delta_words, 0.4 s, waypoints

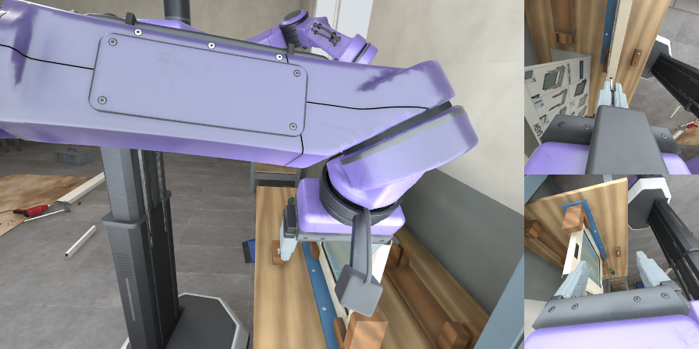R 91 212 281, 0 86 50, -100 0 -1, 85. L 197 166 615, -2 100 0, -100 -2 -1, 8. Base. Camera 496, 2 37 93, 100 -5 0

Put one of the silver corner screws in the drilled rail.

R right 0 L right 1 down 13 away 1 close 7 B500500500
